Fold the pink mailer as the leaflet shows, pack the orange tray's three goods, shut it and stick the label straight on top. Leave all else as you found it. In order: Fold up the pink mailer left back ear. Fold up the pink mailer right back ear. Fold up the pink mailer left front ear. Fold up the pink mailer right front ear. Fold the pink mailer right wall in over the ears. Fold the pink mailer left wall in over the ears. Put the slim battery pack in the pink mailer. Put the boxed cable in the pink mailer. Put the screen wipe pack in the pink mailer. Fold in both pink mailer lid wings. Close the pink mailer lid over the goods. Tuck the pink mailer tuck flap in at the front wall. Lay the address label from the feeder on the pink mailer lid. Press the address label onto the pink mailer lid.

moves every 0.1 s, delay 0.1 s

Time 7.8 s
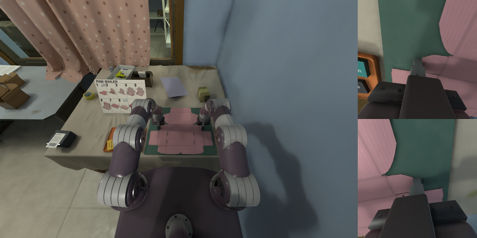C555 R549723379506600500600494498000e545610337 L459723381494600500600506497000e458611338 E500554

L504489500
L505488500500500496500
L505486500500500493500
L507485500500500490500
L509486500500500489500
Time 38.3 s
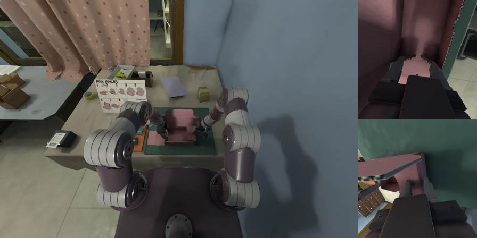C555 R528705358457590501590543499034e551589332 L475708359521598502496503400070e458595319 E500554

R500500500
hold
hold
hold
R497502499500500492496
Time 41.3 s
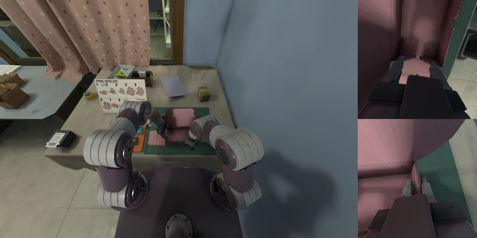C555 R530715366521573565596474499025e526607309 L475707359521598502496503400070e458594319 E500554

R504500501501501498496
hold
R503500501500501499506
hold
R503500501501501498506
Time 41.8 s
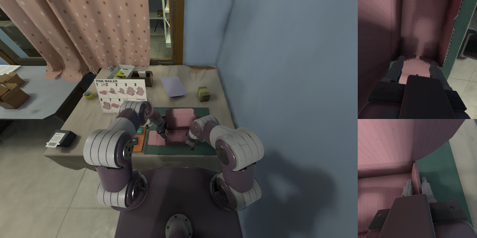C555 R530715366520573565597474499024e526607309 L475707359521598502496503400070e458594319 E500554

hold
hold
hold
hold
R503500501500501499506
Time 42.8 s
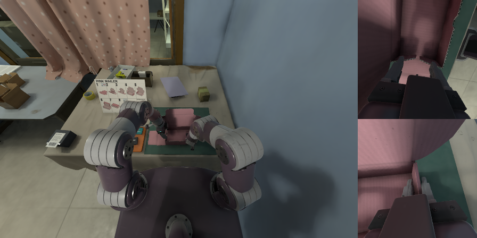C555 R530716367520573565597474500024e526607310 L475707360521598502496503400070e458594319 E500554

R503513500500502498507
R502510499501503497507
R502508499501502498500
hold
hold
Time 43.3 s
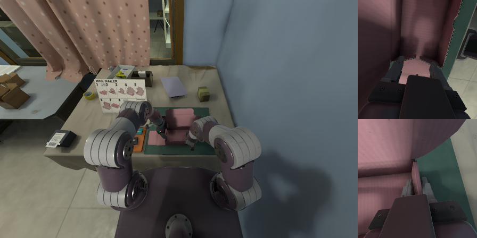C555 R530718367520574564597474500026e526609310 L475707359521598502496503400070e458594319 E500554

hold
R502507500501501498492
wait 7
R502508500
R502509500
R502510500
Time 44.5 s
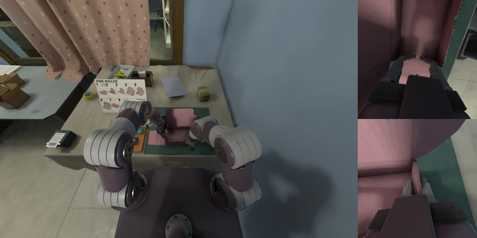C555 R530718367520574564597475500025e526609310 L475707360521598502496503400070e458594319 E500554

hold
hold
R502510500502502497515
R502510500502502497507
hold
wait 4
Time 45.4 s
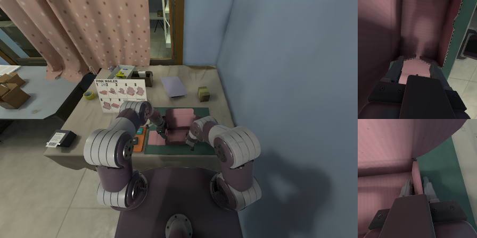C555 R530718367520574564597474500032e526610310 L475707359521598502496503400070e458594319 E500554

hold
hold
hold
R503503500502501499505
R504496500
R503490500502501499507
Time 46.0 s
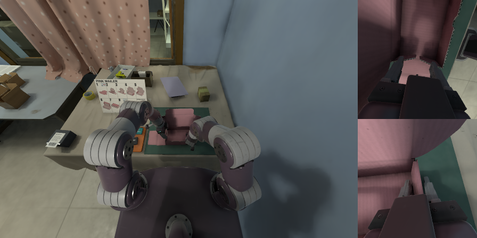C555 R531718366521574564596473499037e526609310 L475707359521598502496502400070e458594319 E500554

R502487500
R500480495
R497470487
R496462482 L494499497
R498459483498501499500 L484488498
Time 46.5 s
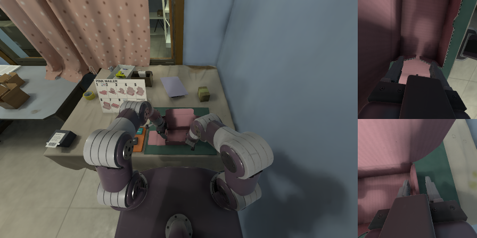C555 R530706362521573565596473499043e526600306 L475707359521598501496502400070e458594318 E500554

R499467486491503499500 L480484499500494501491
R500483490483505500500 L484489500499485502500
R500496493478507500500 L488498500498479503500
R499500495476507501500 L488502501498477503491
R498502495475507501500 L485504500498477503500
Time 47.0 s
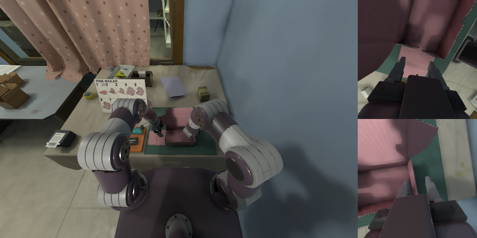C555 R529695356526589538596473498043e524580310 L465703359517598504524500403053e454589317 E500554

R499503495476507501500 L482504499498477503491
R498508495479505504492 L480504498498477503500
R498515498482504510500 L479504499498477503491
R500522502488502516500 L479504499498477503500
R503527506493501519500 L479505499498477503491
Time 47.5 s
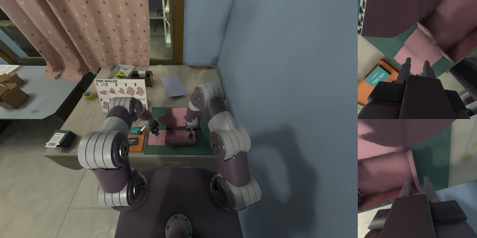C555 R529700355518598504598482498035e525579324 L456705359510599506560499420035e451588318 E500554

R505522507497501516500 L481504500498477504500
R503511505500500508500 L485504500498477504491
R501502501501500502491 L486503500498477503500
L485505498498477503493
R500499499500500500491 L482509498498477503500
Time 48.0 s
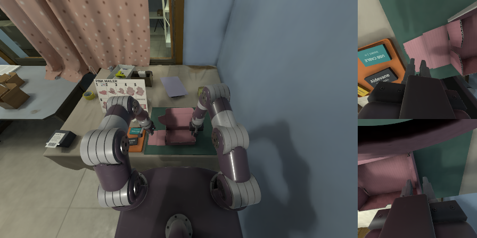C555 R530708357500600500600500498026e534585331 L445708359501600505591501458009e447590321 E500554

R500500499500500500491 L480515499498477503496
R500502500500500500491 L480518500499477503500
R500504500500500500493 L483518499499478503500
R501504500500500500495 L489513498499483503500
L496506498499492502500
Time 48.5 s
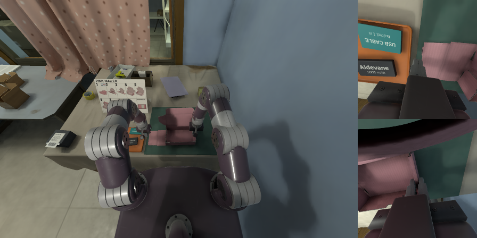C555 R530708357500600500600500499010e534586331 L436716359496600501600504494000e443597324 E500554

hold
hold
R501503499500501500496
hold
hold
L501499500
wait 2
L501499499
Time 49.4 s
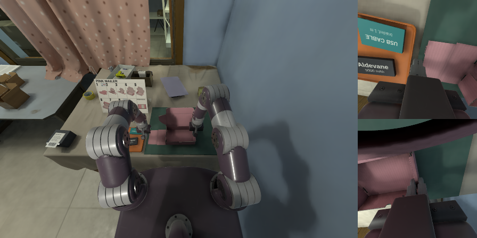C555 R530708357500600500600500499009e534586331 L436717359494600500600506498000e443599325 E500554

hold
L501500499
L502506499500499500500
L503512499500498500500
L502512500
L502508500
L503504499
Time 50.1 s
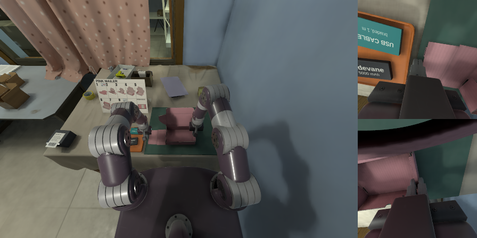C555 R530708357500600500600500499009e534586331 L436722359495600500600505500000e444603326 E500554

L504500499
L506500499
L506499499
L505497499
L505494499
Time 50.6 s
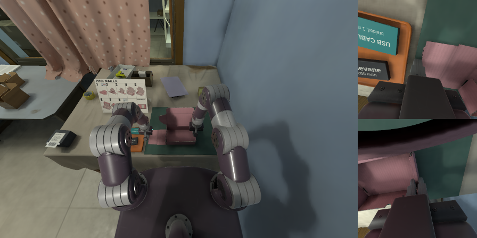C555 R530708357500600500600500499009e534586331 L438722359494600500600506500000e445603326 E500554

L505491499
L505489498500500499500
L506487498500500496500
L507487498500500493500
L508488498500500488500
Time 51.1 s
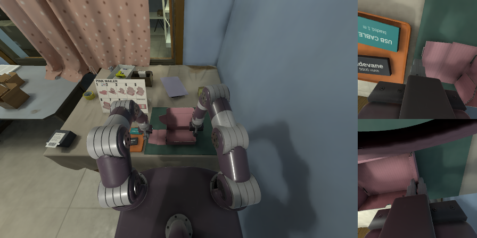C555 R530708357501600500600499499009e534586331 L440716359498600501600502500000e445598325 E500554

L509490498499500483500
L511493498499500481500
L514495498500500480500
L518498498500500480500
L521501498500500480500
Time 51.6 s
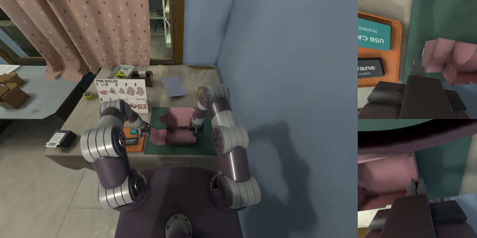C555 R530708358501600500600499499009e535587332 L445712359530595500595470500000e436599323 E500554

L521499499500500481500
L517495500501500483500
L513499500501500486500
L509506499500500489500
L504512499500500494500
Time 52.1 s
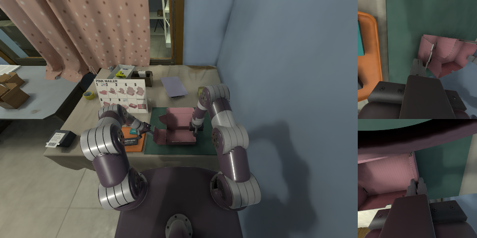C555 R530708358500600500600500499009e534586331 L452713359556583500583444499000e431606324 E500554

L500513499
L504497498
L511480498
L519473498500500500500
L524475499500500499528
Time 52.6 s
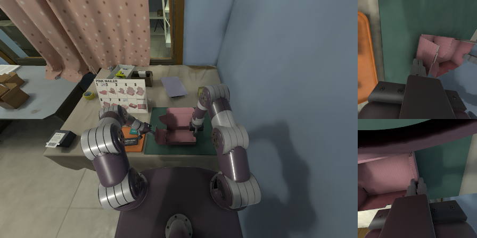C555 R530708357501600500600499499009e534586331 L455710359557582500582443500000e432606323 E500554

L523483499
L520491499500500500536
L520497500500501502500
L521500500500500504500
L524501501500500505500
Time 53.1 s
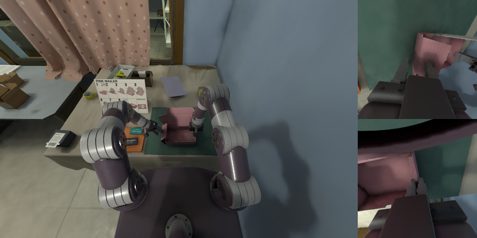C555 R530708358500600500600500499009e534586331 L466704358555583500583445499044e439598322 E500554

L525500502500500506488
L519500503500500509500
L512500503500500510500
L506500502500500506500
hold
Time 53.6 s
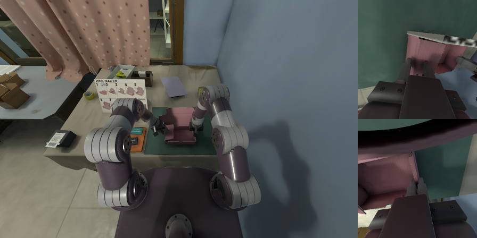C555 R530708358500600500600500499009e534586332 L476704360543590500590457500032e451594323 E500554

hold
hold
hold
L500502499500500508497
L499503499499500516500
L499504499499500519500
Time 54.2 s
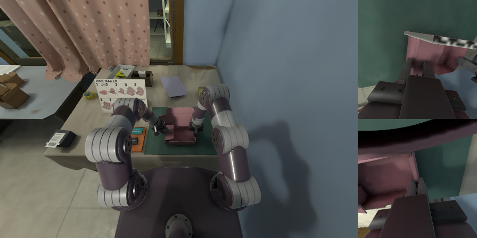C555 R530708358500600500600500499009e534586332 L476705359539592500592461500030e453593323 E500554

L499506499500500519503
L499507499502500520500
L499507500504500519504
L500506501504500515500
L500504503503500511500
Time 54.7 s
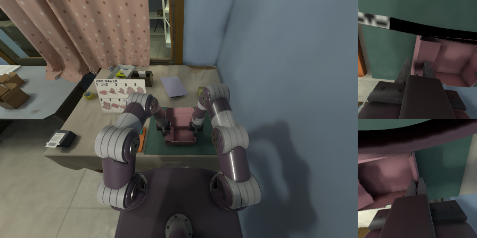C555 R530708358500600500600500499009e534586331 L476707360502600504600498499035e467589324 E500554

L499504503503500510500
L499504503505500510500
L500506504509501511500
L500507505513502511505
L498508506516503508500
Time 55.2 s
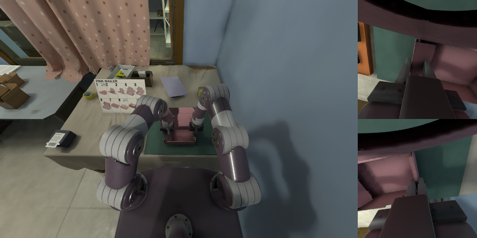C555 R530708358500600500600500499009e534586332 L476710362484598515599516500037e474594320 E500554

L497507506518503505496
L496507506518504503500
L495507505518504503496
Re500503502 L492506505517504504500e493524473
L492507505515504504496e497517488
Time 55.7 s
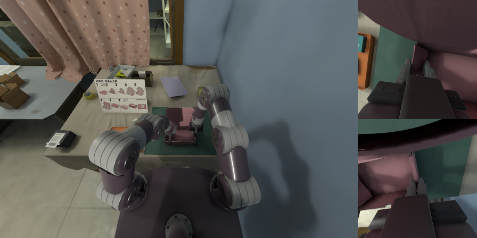C555 R529708358500600500600500499009e533587332 L476713365480587544597523500035e472603307 E500554

L492505505515504504500e501513497
Re500502502 L493504505514503504496e503513499
R500503499500500500500 L495502503509502502500e502510500
L496502502504501501496
hold
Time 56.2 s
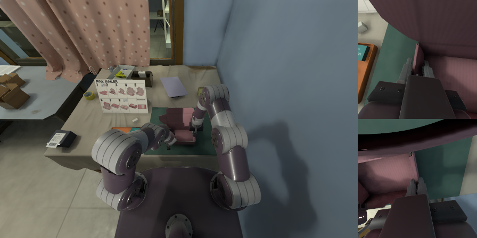C555 R529709358500600500600500498009e533587332 L474715367480573565596527499029e472611303 E500554

L497501501500499502496
hold
L497501501501499501496
hold
L497501501501499502506
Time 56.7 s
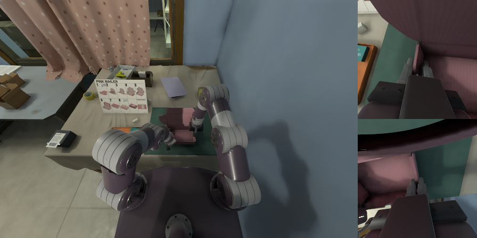C555 R530709358500600500600500498009e534587332 L474716368481573565596526499026e472611303 E500554

hold
hold
L498500501501499501506
hold
hold
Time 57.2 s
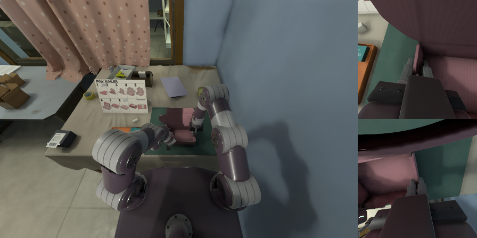C555 R530709358500600500600500498009e534587332 L474716368480573565596527499025e472611303 E500554

L498500501501499502506
L498500501501499502507
L498503501
L498506501
L498511500e503508506
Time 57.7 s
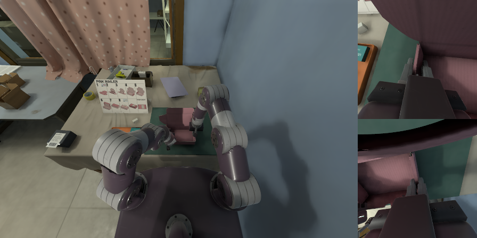C555 R530709358500600500600500498009e534587332 L474716368480573566596527499025e472611303 E500554

L498514500e504509509
L499513499500499501507
hold
hold
hold
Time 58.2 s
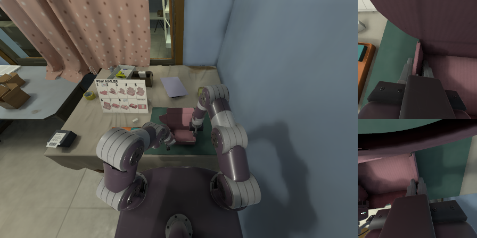C555 R530709358500600500600500498009e534587333 L474718368480574565596527499027e473612306 E500554

hold
hold
hold
L500507500502499501492
hold
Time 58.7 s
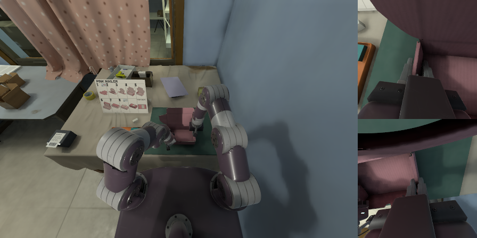C555 R530709358500600500600500498009e534587333 L474718368480574564596527499026e473612306 E500554

hold
hold
L500507500502500502491
hold
L500508500502499503500
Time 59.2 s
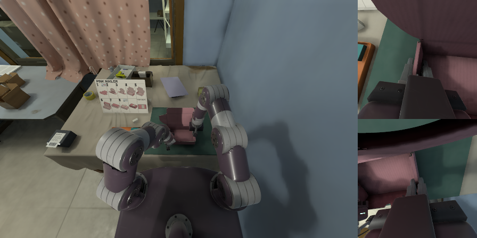C555 R530709358500600500600500498009e534587333 L474718368482574564597525498024e473612306 E500554

L500509500
L500511500
hold
hold
L500511500502499503515
L500511500502499503508
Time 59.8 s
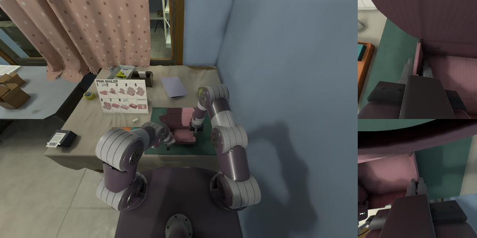C555 R530709359500600500600500498009e534587333 L474718368482574564597525498024e473612306 E500554

hold
hold
hold
hold
L498506500e504510501
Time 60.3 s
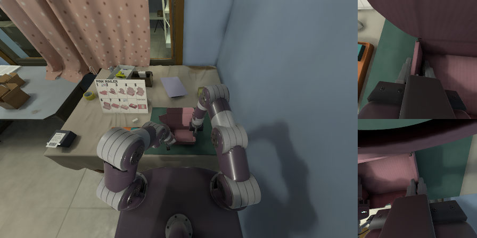C555 R530709358500600501600500498009e534587333 L474719368481575564596526498032e473612306 E500554

Re500502501 L497500500e504502504
Re500502500 L496494500504499502510e504495504
Re500503499 L497489500e502492502
R501503499500500500521e500505500 L498483498e502486500
Re501504500 L502472490e505472496
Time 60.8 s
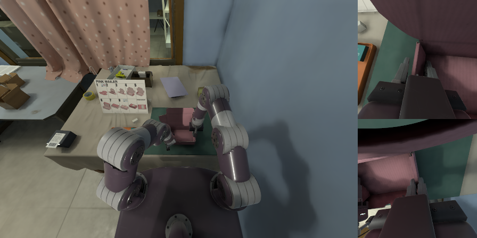C555 R529709358500600500600500498009e534587332 L473717367480573565596528499043e474610307 E500554

R500502499e500503499 L506462483500499500500e505461490
L504458481496498500500
R500497498 L501462483490496501500
R500491500 L500478488481494501500
R502483501500500500518 L499493492473492500500
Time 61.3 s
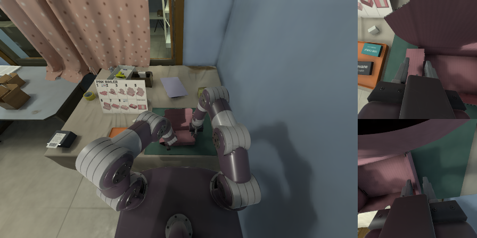C555 R530710357500600500600500498030e534587331 L475697359477579557596528500042e476586305 E500554

R508472501499502500500 L499500494471492499500
R513464500498506500500 L498500494472493498528
R512470498495516502500 L490500494476499498500
R510484496493526503500 L481500494480508498500
R508491497492530504500 L466499496487518498500
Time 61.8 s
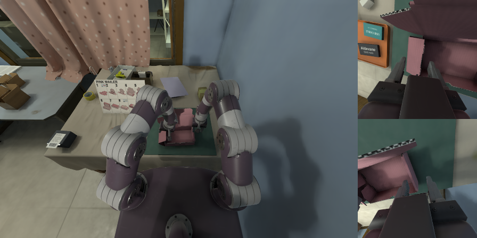C555 R534696357497600496598502481048e539577326 L471697355475596512596526493070e474578322 E500554

R509492499491531504500 L452499497492526497500
R511491499491531504500 L445500496495529497500
R513491500491531504500 L443502495496529497500
R515491501491531504500 L447506494496529497500
R515491503492531504500 L451510493495529497500
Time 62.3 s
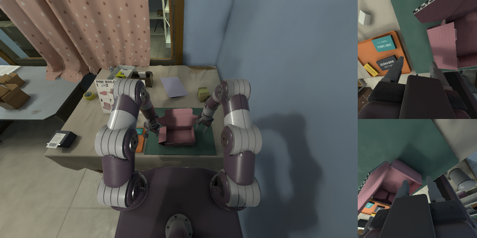C555 R541691357483598485570501429048e550577327 L445698354485599508582517445070e451575326 E500554

R512492505492528504500 L456511492496527497500
R510493507493525504500 L460511493497525498500
R508495506494523503500 L462510493497523498500
R507497507494522503500 L463508493496522498500
R506498507495521503500 L464507495496521498500
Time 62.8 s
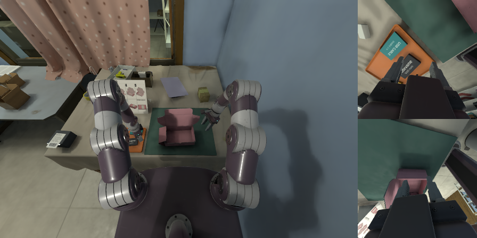C555 R547688360469594484527493404048e558579327 L422704350494600505547508412070e429580328 E500554

R505498508494522503500 L464507495497521498500
R505498511493526503500 L462508493497523498500
R506499514492530504500 L465508493497521498500
R507499517492531504500 L481505495
R507499518492531504500 L495501498500503500500
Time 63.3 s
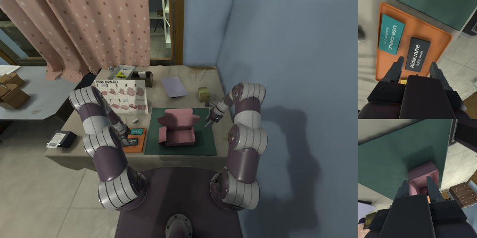C555 R550687366458590489485481403048e563583328 L405708348500600500513500401070e416585325 E500554

R508499518493531504500
R508499518493531504500
R508499519492531504500
R508499519492531504500 L500499499
R509499519493531504500
